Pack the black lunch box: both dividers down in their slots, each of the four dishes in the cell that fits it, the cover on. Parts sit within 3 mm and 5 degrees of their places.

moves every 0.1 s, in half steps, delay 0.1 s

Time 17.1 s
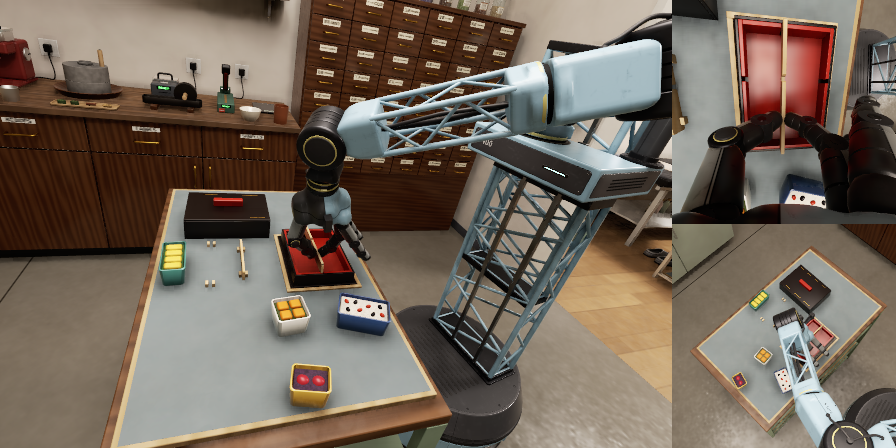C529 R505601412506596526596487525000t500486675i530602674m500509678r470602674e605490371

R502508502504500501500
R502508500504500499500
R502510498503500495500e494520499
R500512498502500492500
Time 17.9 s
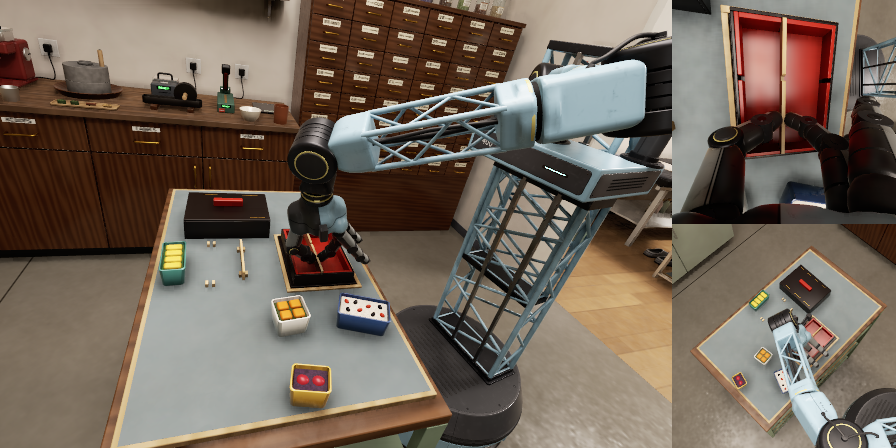C529 R506605412511595531595481524000t500486675i530602674m500509678r470602674e603495371

hold
hold
hold
Rt500504498i500504498m500495498r500504498
Rt500501500i500501500m500499500r500501500
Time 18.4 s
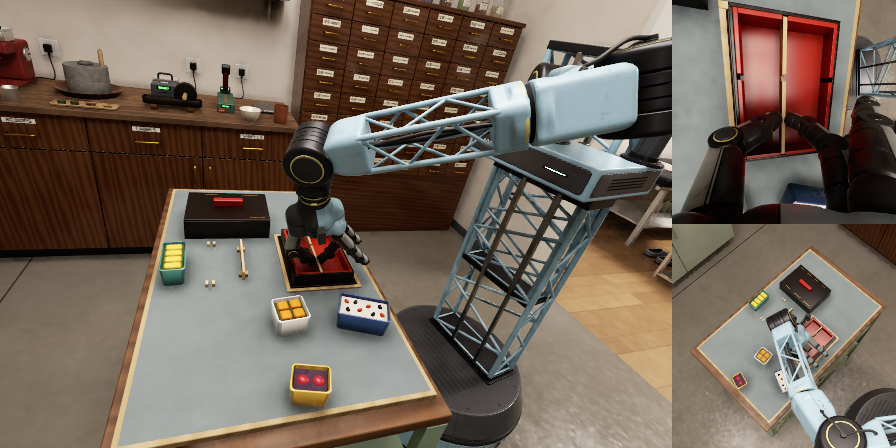C529 R506606411513594531595479524000t500486675i530602674m500509678r470602674e601496372

Rt500499500m500501500
hold
Rt500499500m500500499
Rt500498500m500501500
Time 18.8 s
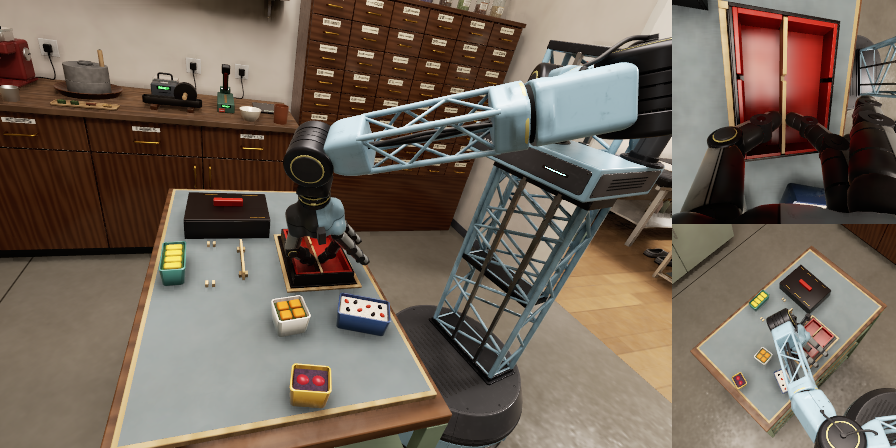C529 R506606412513594531595479524004t500485675i530601675m500511678r470601675e601496372

Rt500497500i500506497m500503500r500506497
Rm500503500
Ri500510494m500503500r500510494
Rt500501500i500514491r500514491
R498492500t500501500i500513491r500513490
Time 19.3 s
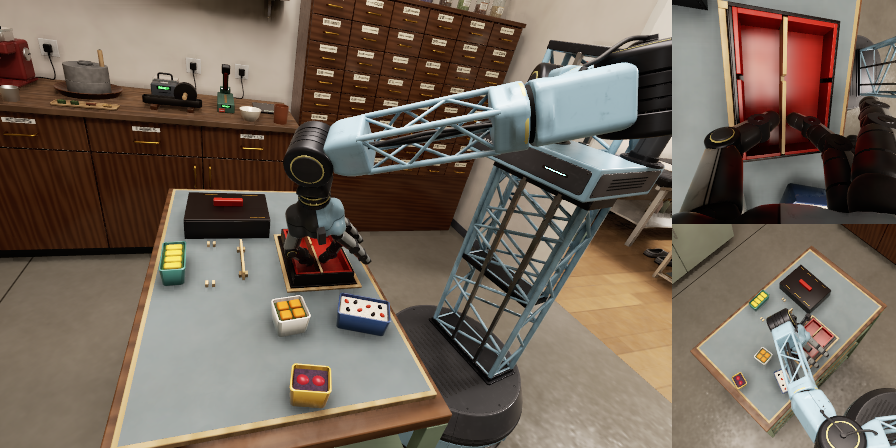C529 R506606412513594531595479524009t500482676i530606671m500514678r470606671e601496372

R496476499i500510492r500510492
R484462499498500500500i500506495r500508493
R466456497494500501500i500506495r500509492
R440462495489500504500t500496500i500504496m500504500r500508493e459480520
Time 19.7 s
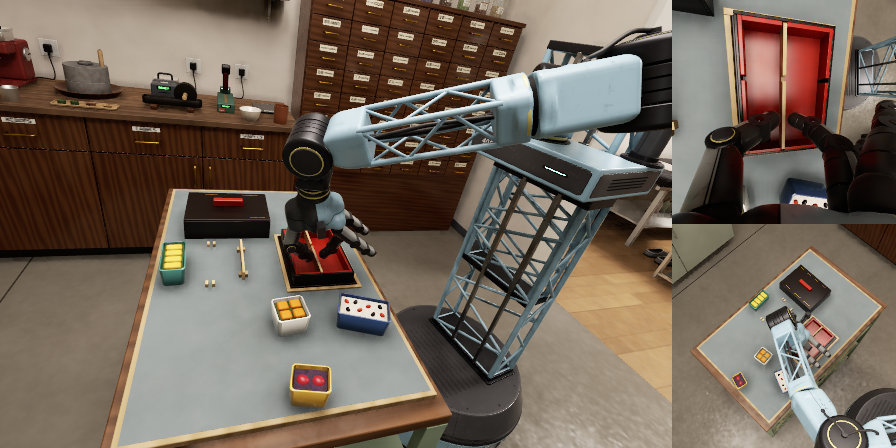C529 R504601411513594530595479524009t500483675i530620661m500515678r470617663e601493372

R416474490487500505500t500493500i500503497m500506500r500505496
R402490489485500505500i500502498r500505496
R396502487482500506500i500503497r500502498
R402512489482500506500i500505496e419508544
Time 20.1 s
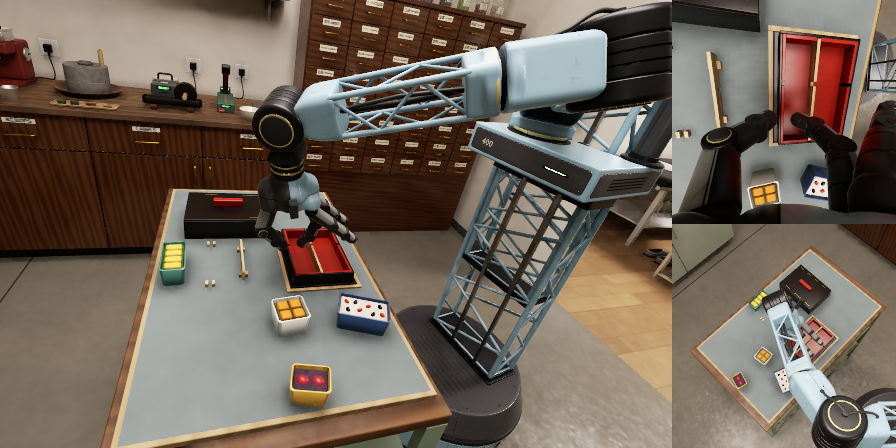C529 R488596409510597522595484525019t500478676i530621660m500520678r470624658e589490378

R414516489482500506500m500501500r500501499e432516538
R430520491486500507500i500503497r500503497
R452520496490500506500r500503497
R474516496493500503500
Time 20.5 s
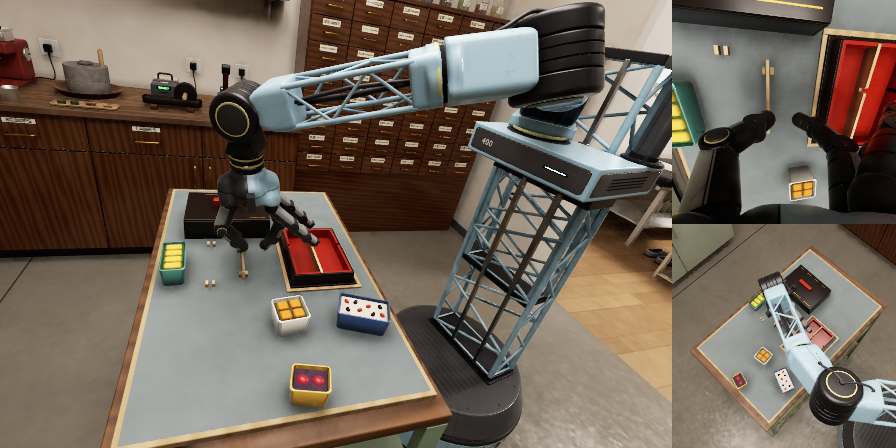C529 R470599407507599512596490526022t500476676i530625657m500521678r470623659e574493387

R490508498
hold
R500500500500500502500
hold
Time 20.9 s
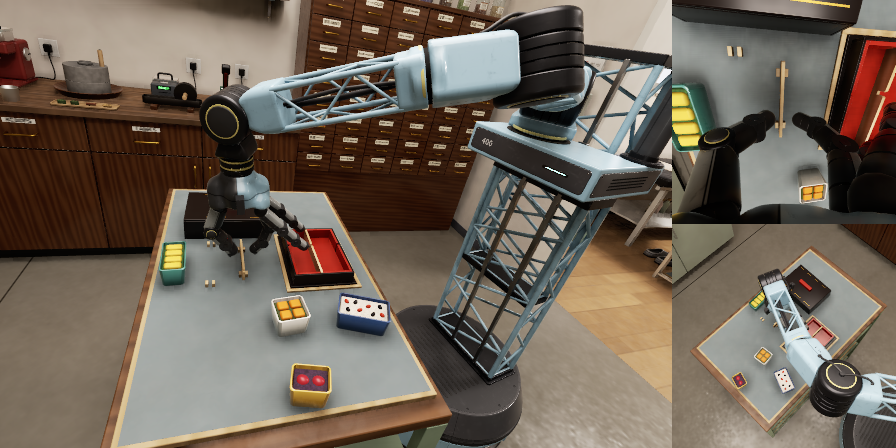C529 R466601406506599509596491527022t500476676i530625657m500522678r470622659e570494389

hold
hold
R500514500
R500528502t500501500m500498500r500502498
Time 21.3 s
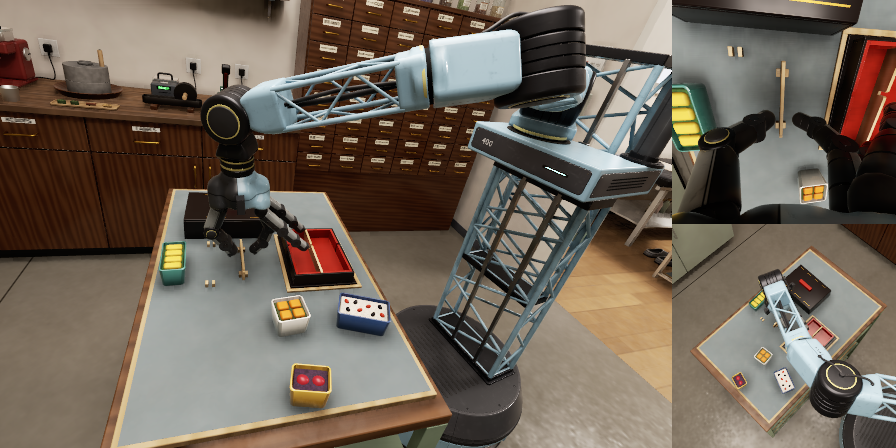C529 R466601406506599509596492527022t500476676i530625657m500522678r470622659e571494388

R500532502t500504500m500495500
R500526502
R500516500t500504500m500495500r500503497
Rt500504500
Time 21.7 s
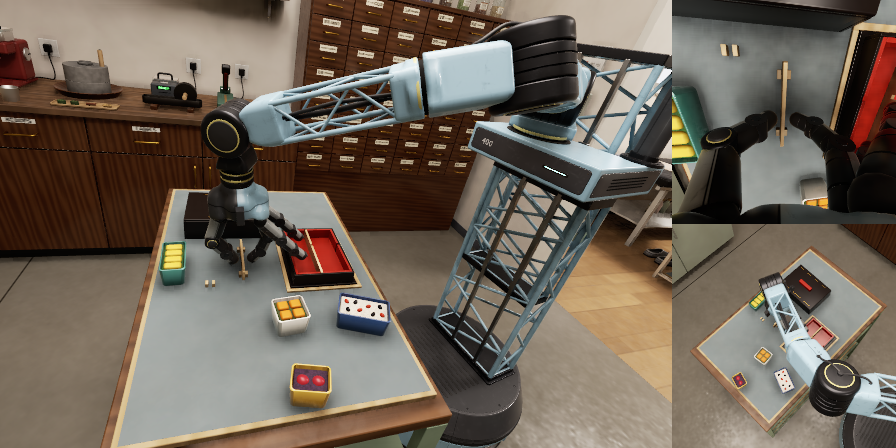C529 R466607406506599509596492527015t500479675i530625657m500517678r470621660e570497389

Rt500502500i500498502m500496499r500503498
Rt500500501i500500501m500499500r500504496
Rt500503500m500496500r500503497
Rt500504500m500496500
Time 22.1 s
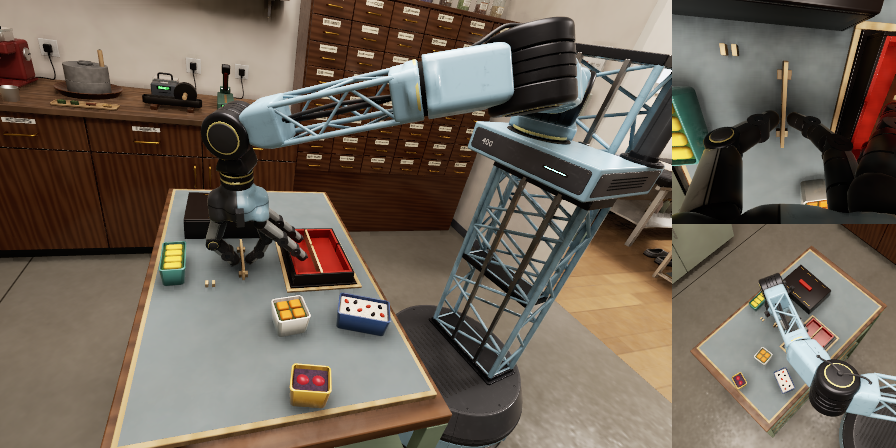C529 R466607406506599509596492527010t500481676i530625657m500514678r470623658e569498389

Rt500505500m500495500
Rt500505500m500495500
Rt500501500m500499500
Rt500502499i500499500m500496498r500497503
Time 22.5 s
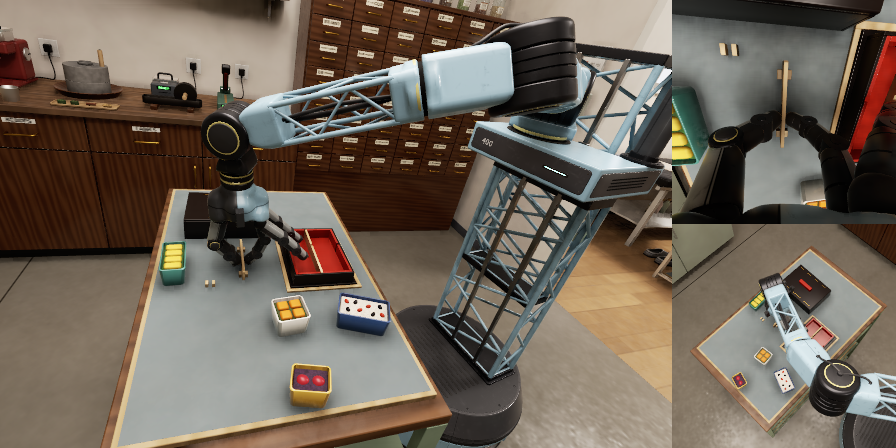C529 R466607406506599509596492527002t500485676i530623658m500511679r470624657e570498389

Ri500497503r500493506
Rt500504499i500496503m500494498
Ri500498502r500495504
Ri500498502r500495504
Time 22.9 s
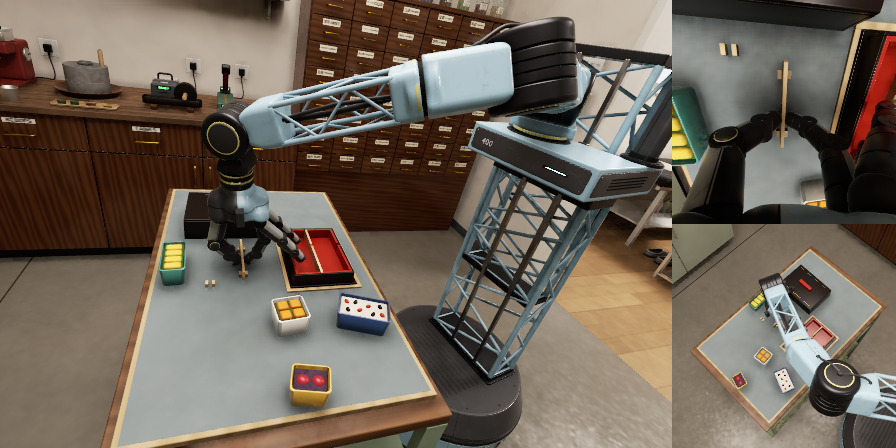C529 R466607406506599509596492527001t500485676i530618662m500510678r470618663e570498389

Ri500496503r500495503
Ri500498501
R502498500r500497502
R500488500
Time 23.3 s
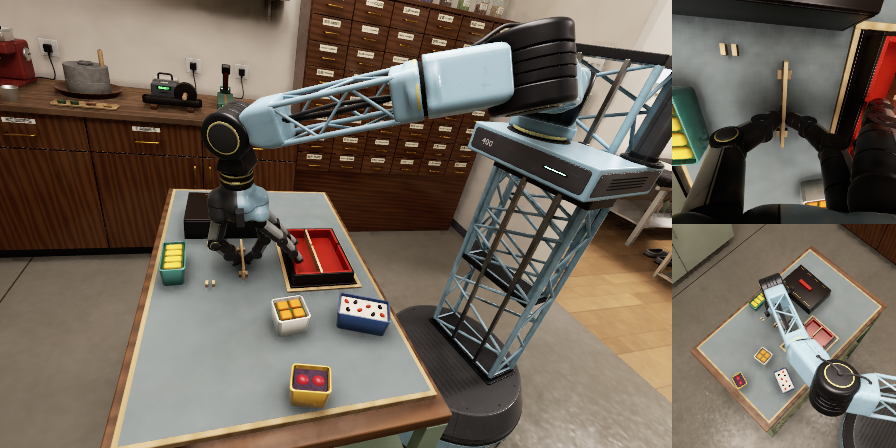C529 R466607406506599509596492527001t500486676i530612667m500510678r470614665e570498389

R502476502498498500500
R505472505498492500500
R513476507500486500500e516482491
R521482509500478500500e523482487
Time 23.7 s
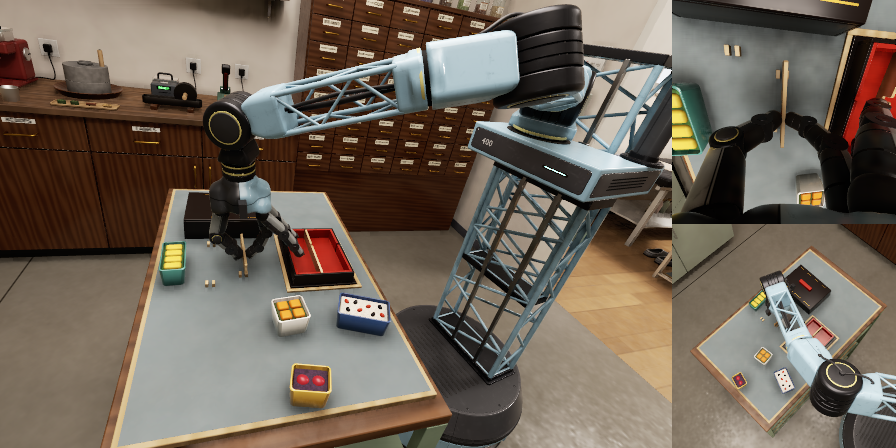C529 R467603407505600508595492531001t500486676i530611668m500510678r470612667e570494389

R528484512498472500500e523474489
R531484515498466500500e525468489
R531484517498464498500e524468491
R533488516498462498500
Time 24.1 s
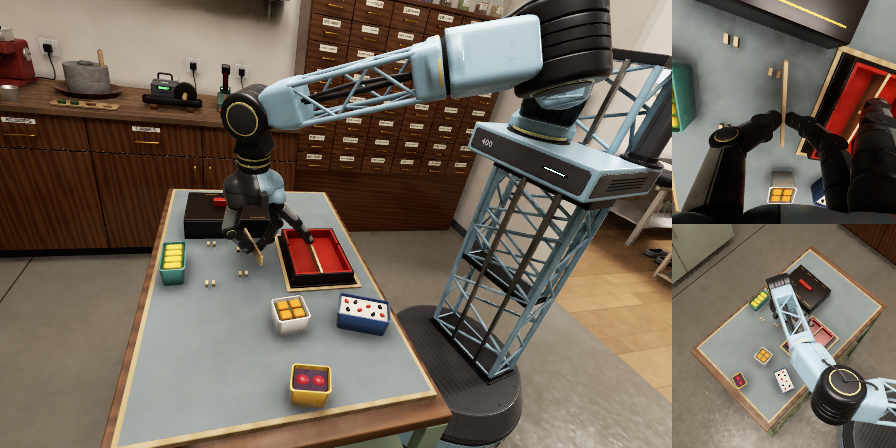C529 R473600410504600508586493550001t500486676i530611668m500510678r470612667e575489386

R533488518498462498500
R533490519500464498500
R533488518500464498500
R533492516498462498500
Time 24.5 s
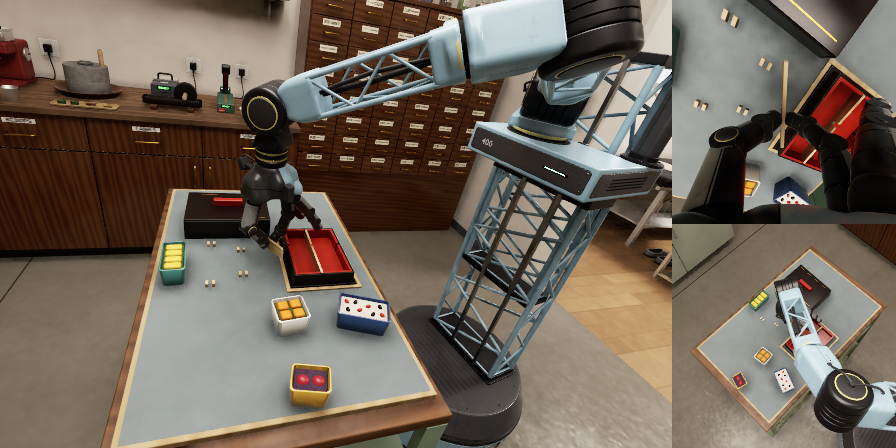C529 R480597413503600508569492572001t500486676i530611668m500510678r470612667e580481385

R533490516498462498500e519470498
R533492518500464498500e521474496
R533494516500464498500e518470500
R533494518499464496500e514470503
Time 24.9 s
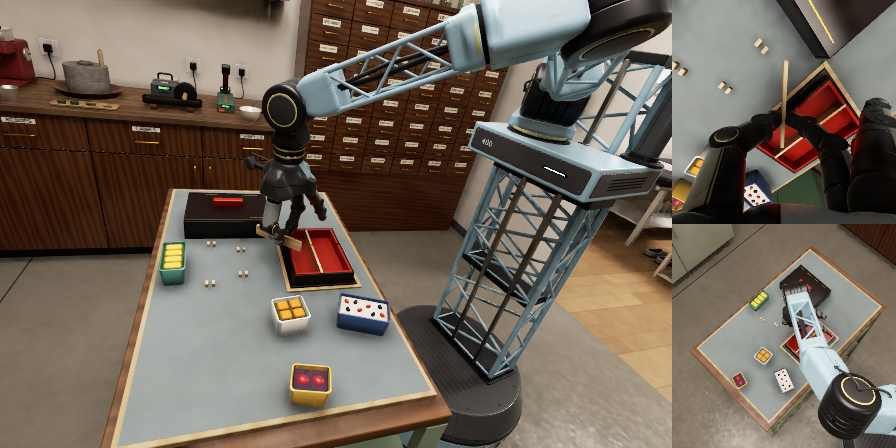C529 R487596417501600508546492588001t500486676i530611668m500510678r470612667e584474385

R533494519499464496500
R533496518500464498500
R533494516500462498500
R533496518501462496500
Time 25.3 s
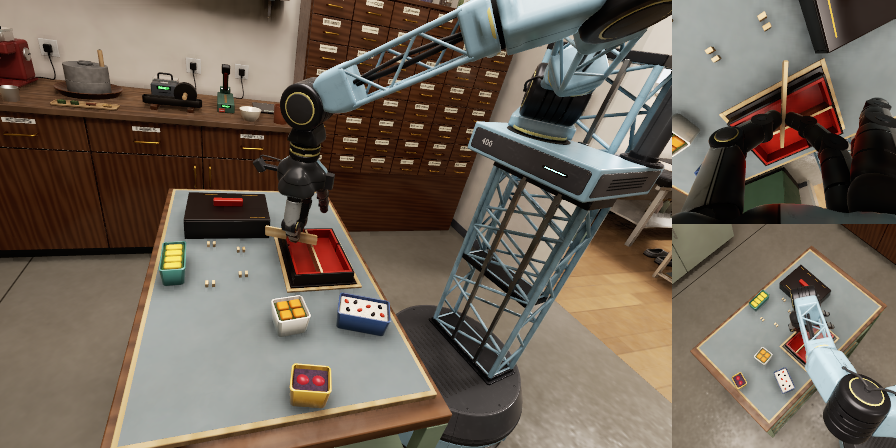C529 R494595420501600508520492598001t500486676i530611668m500510678r470612667e587467386

R533498518501464496500e513472505
R533500518500464498500e515474505
R533498516500464498500e513474507
R530502515500468498500e508476508
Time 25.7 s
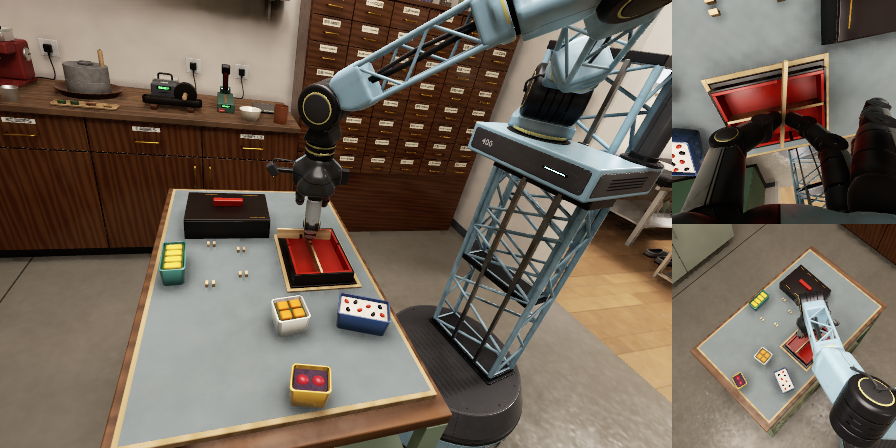C529 R501594424500600508493492599001t500486676i530611668m500510678r470612667e590461387

R524504513500472498500e505480507
R518508510500480498500
R511508506500488498500
R505506503500494498500
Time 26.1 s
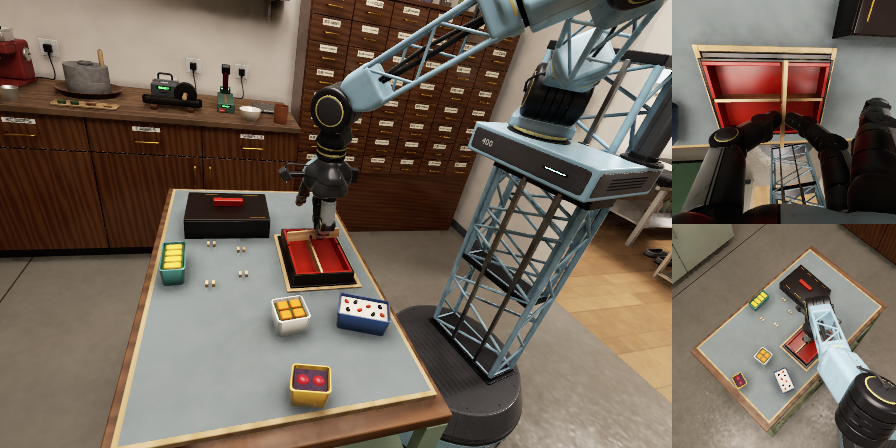C529 R506596426500600508475492596001t500486676i530611668m500510678r470612667e591456389

R504504501
hold
hold
hold
hold
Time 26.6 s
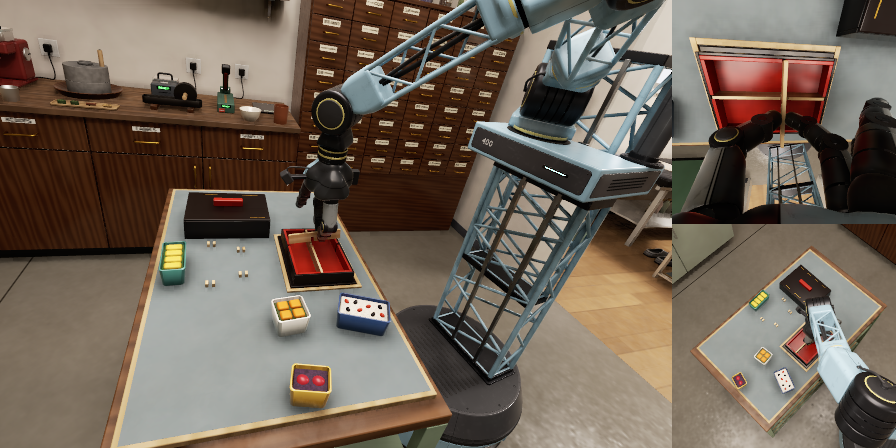C529 R506596426501600509473492596001t500486676i530611668m500510678r470612667e591456389

hold
R502500500500498502500
R504504501499498504500
R504506501
R502506500500500502500
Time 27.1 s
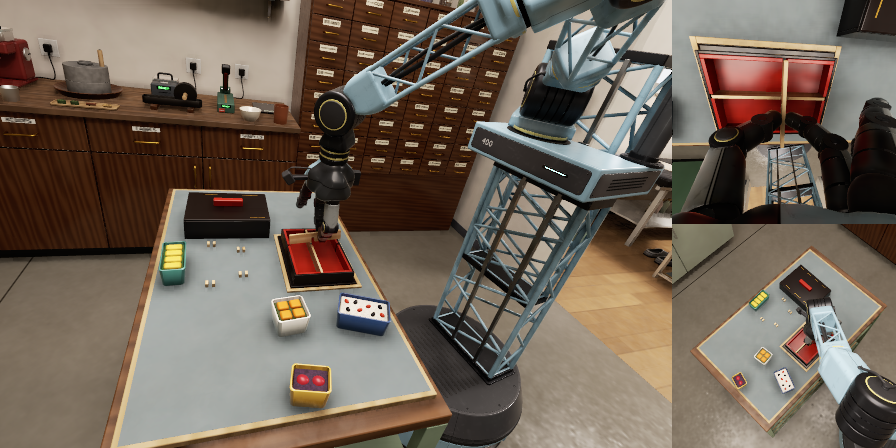C529 R507597427499600508472492596001t500486676i530611668m500510678r470612667e591456389

R500506502
R499506504
R499508504500500502500
R499508504
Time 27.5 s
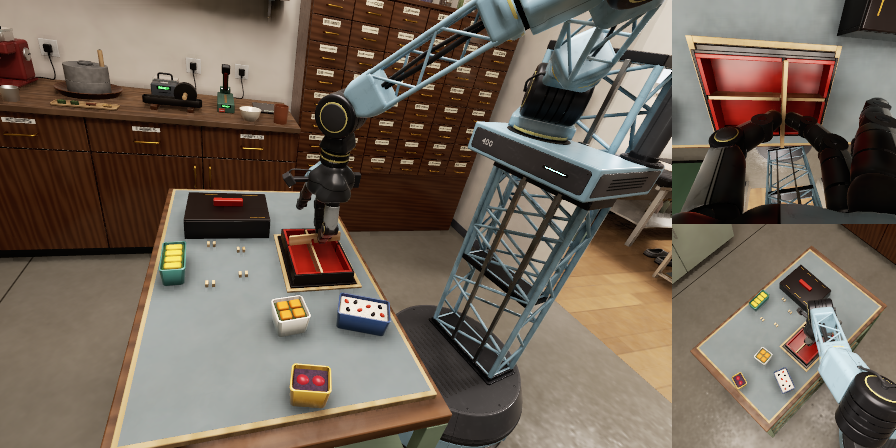C529 R507598427499600508472492596001t500486676i530611668m500510678r470612667e591456389

R499508504499500504500
R498508502499500504500
R498508500497500505500
R500506498497500505500
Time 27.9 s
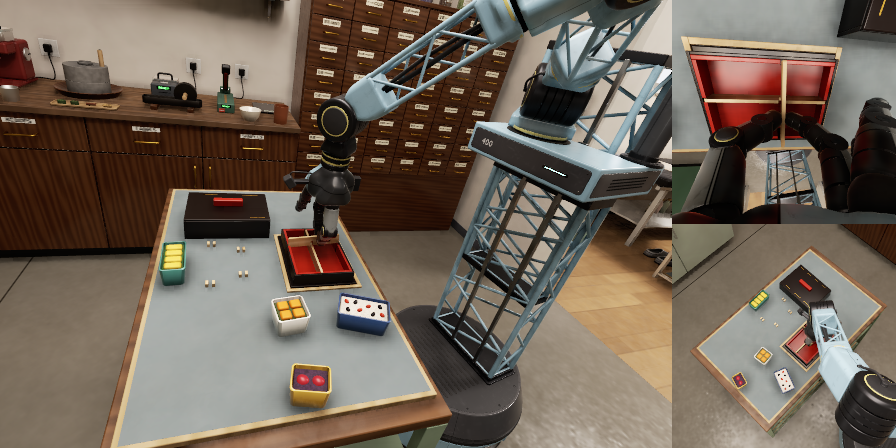C529 R506600427496600507472492596001t500486676i530611668m500510678r470612667e590456390

R501504496499500506500
R502502492499500506500
R501504494498500508500
R500506500499500506500
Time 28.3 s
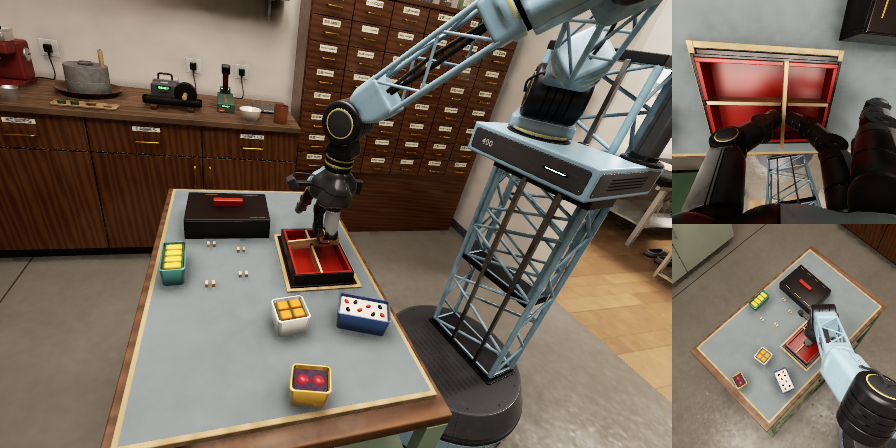C529 R506601426492599506473492596001t500486676i530611668m500510678r470612667e591455390

R499508504499500504500
R501510504
R503510503e498506498
R502510500e499510496
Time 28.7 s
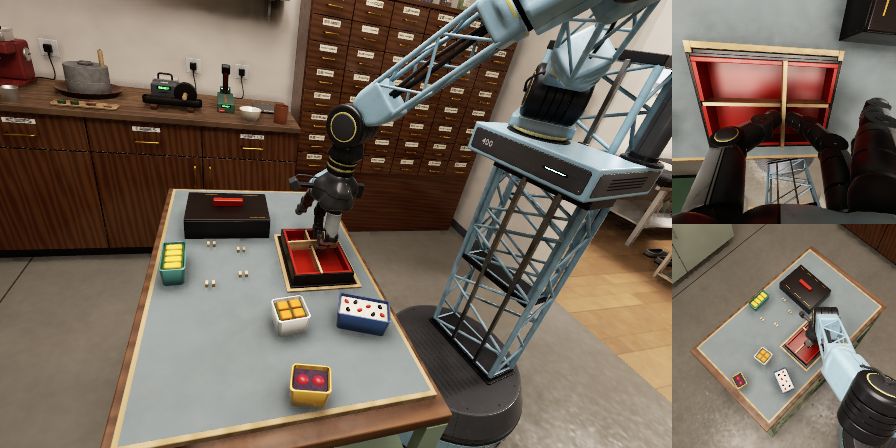C529 R507603427489599505473492596001t500486676i530611668m500510678r470612667e591454390

R500510500e497508497
R500512500e494506499
R500510500e496506499
R500506500e498504500
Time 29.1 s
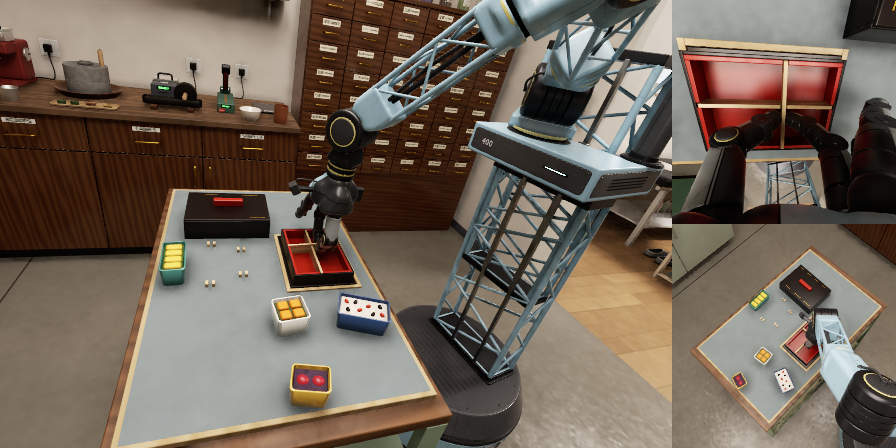C529 R507605427489599505473492596001t500486676i530611668m500510678r470612667e590456390

hold
hold
Rt500503499i500505496m500495498r500499501
Rt500501499i500503498m500498499r500499500
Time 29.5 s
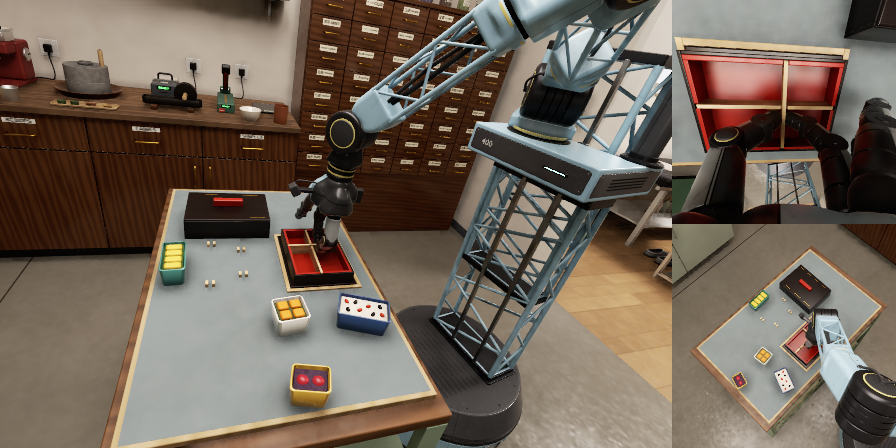C529 R507606427489599505473492596001t500486676i530611668m500510678r470612667e590456390

Rt500499500i500501500m500501500r500500499
Rr500501499
Rt500499500m500501500
Rt500499500m500501500
